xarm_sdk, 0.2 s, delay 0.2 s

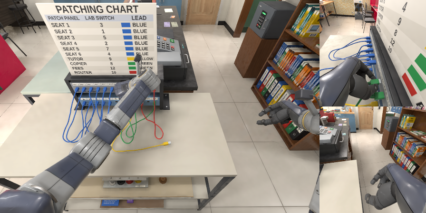R 457 -367 1061, 28 45 -85, 85 -53 0, 15, tips 15 26 124, 15 68 126, 6 43 74, -10 40 66, -21 39 60. L 689 166 994, 64 6 -76, 16 -99 5, 1, tips 13 -36 124, 16 -58 126, 7 -45 63, -10 -43 56, -22 -42 51. Base. Head 0 47. Camera 112 -1 1493, 68 0 -73, 0 -100 0
right.set_servo_cartesian([457.2, -367.3, 1061.3, 179.9, -32.1, 58.1])
right.set_gripper_position(135)
right.move_thumb(15.3, 25.6, 124.3)
right.move_index(15.3, 68.2, 125.6)
right.move_middle(6.4, 43.4, 74.0)
right.move_ring(-9.7, 40.0, 65.9)
right.move_little(-21.4, 38.9, 59.6)
left.set_servo_cartesian([689.0, 165.9, 994.2, 176.0, -40.0, 11.5])
left.set_gripper_position(5)
left.move_thumb(13.3, -35.8, 123.7)
left.move_index(15.8, -57.9, 125.6)
left.move_middle(6.7, -44.9, 62.8)
left.move_ring(-10.0, -42.7, 56.1)
left.move_little(-22.0, -42.2, 50.9)
base.move(0.0, 0.0, 0.0)
head.move(0.0, 47.0)

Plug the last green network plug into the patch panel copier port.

right.set_servo_cartesian([457.7, -367.5, 1061.0, 180.0, -32.1, 58.1])
right.set_gripper_position(136)
right.move_thumb(15.1, 25.4, 124.3)
right.move_index(15.0, 67.8, 125.5)
right.move_middle(6.4, 43.5, 74.1)
right.move_ring(-9.7, 40.0, 65.8)
right.move_little(-21.0, 39.2, 58.9)
left.set_servo_cartesian([701.0, 163.6, 995.3, 175.9, -40.2, 11.3])
left.set_gripper_position(0)
left.move_thumb(22.0, -73.3, 103.8)
left.move_index(24.8, -18.4, 101.0)
left.move_middle(6.7, -44.9, 62.7)
left.move_ring(-10.2, -42.9, 56.0)
left.move_little(-21.7, -42.2, 50.8)
base.move(-0.1, 0.0, 0.0)
head.move(-0.2, 46.9)
